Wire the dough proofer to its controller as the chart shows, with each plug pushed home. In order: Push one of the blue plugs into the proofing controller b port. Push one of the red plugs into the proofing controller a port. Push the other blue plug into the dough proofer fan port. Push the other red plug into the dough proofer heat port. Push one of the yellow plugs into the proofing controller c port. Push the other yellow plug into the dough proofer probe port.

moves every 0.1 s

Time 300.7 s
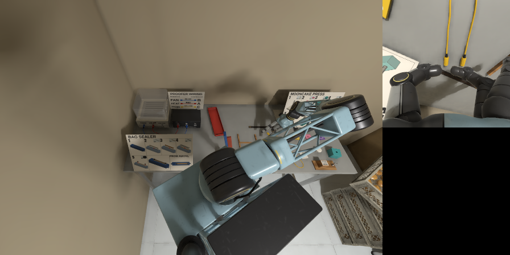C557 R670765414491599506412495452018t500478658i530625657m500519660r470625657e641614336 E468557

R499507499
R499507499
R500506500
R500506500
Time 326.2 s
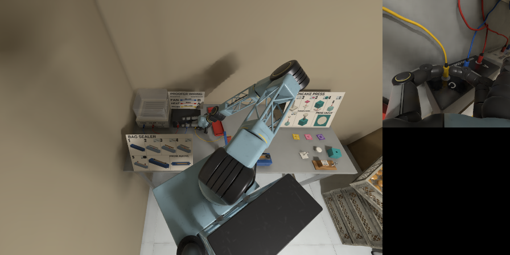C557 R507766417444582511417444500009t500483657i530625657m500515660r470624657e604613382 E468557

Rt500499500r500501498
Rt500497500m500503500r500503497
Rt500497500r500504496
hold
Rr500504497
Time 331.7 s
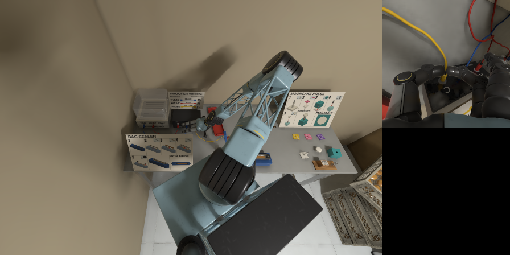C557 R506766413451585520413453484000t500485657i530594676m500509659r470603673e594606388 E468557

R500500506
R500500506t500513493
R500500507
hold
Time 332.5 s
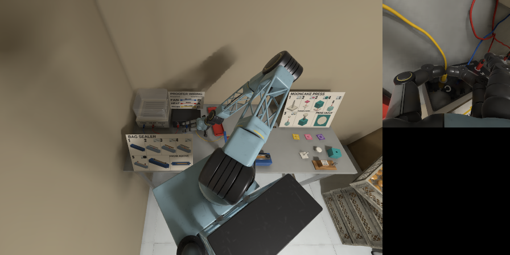C557 R507766415451585520413453484000t500486657i530594676m500509659r470603673e595606388 E468557

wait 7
R499500503
hold
R500500502
R500500501
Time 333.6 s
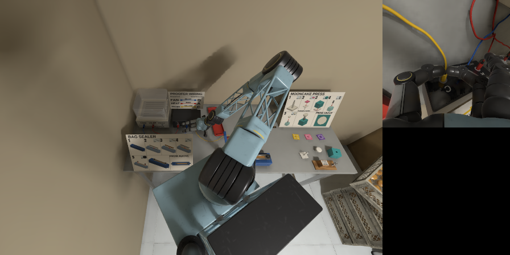C557 R507766414451585520413453484000t500486657i530594676m500509659r470603673e595606388 E468557

R500499500
R499500499
R499500498
hold
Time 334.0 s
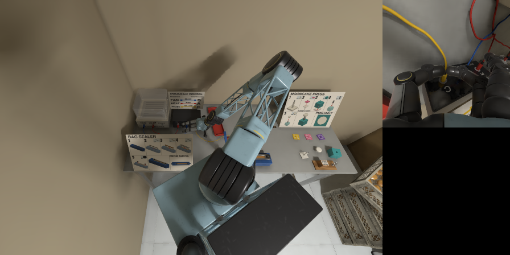C557 R506766414451585520413453484000t500486657i530594676m500508659r470603673e595606387 E468557

R500500498
hold
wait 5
R500500499t500511494i500503499m500483489r500504498
R500500500t500504497i500512494m500494495r500508495
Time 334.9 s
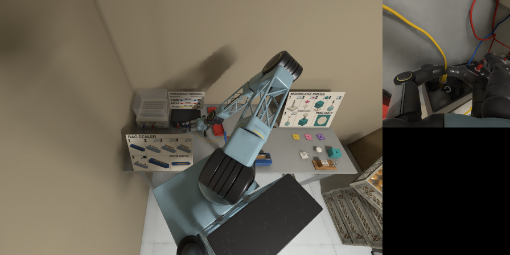C557 R507766414451585520413453484000t500486657i530596675m500509659r470605672e595606387 E468557

Rt500495501i500522488m500507500r500514490
R499499500t500492502i500521487m500511501
Rt500492501i500516489m500511501
Ri500510491m500507501r500507494
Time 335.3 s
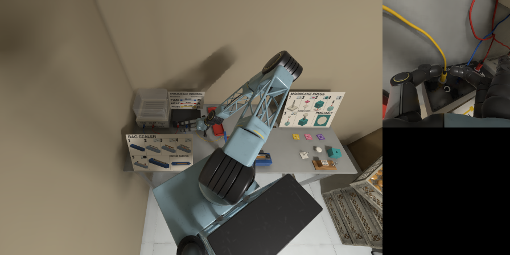C557 R506766414451585520413453484017t500479658i530620661m500519660r470618663e594606388 E468557

R501499500t500498499m500502500r500507494
R502498500i500503497r500506494
R503496499
R503495499
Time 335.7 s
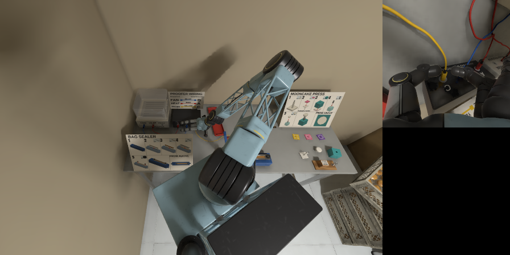C557 R507765414451585520413453484020t500477657i530625657m500520660r470624657e595605387 E468557

R504493498t500500501
R505492497
R505491497
R505491497
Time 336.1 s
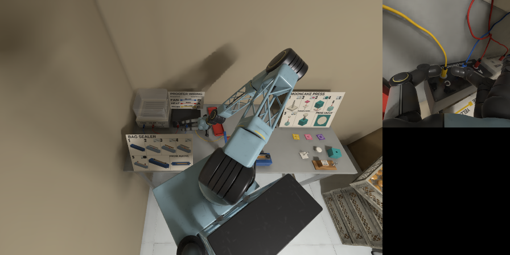C557 R509762413451585520413453484020t500477658i530625657m500520660r470624657e596602385 E468557

R504493498
R503494499
R502496499
R502497499
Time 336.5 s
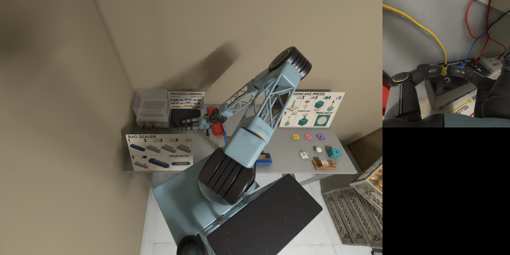C557 R510760413451585520413454483020t500477658i530625657m500520660r470624657e598600384 E468557

R501498499
hold
hold
hold
R503495499500501499500
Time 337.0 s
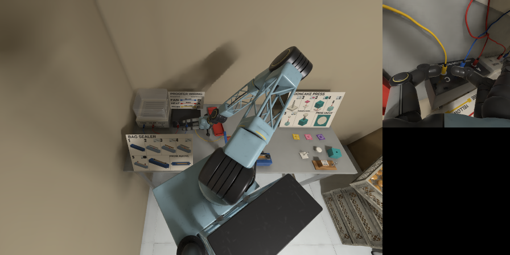C557 R511759413451585520413453484020t500477658i530625657m500520660r470624657e598599383 E468557

R507489499
R513481499499503499500
R518476499499504498500
R523472498498504498500
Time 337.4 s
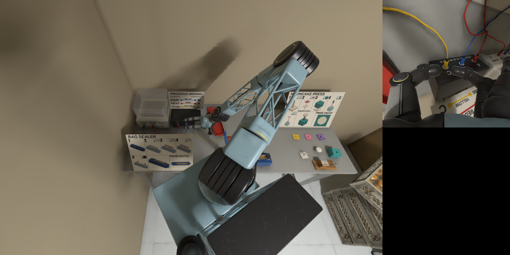C557 R515753412453586521412455487020t500477658i530625657m500520660r470624657e598591380 E468557

R526472498498505498500
R532474499498506497500
R535478500497506497500
R537481501497507497500
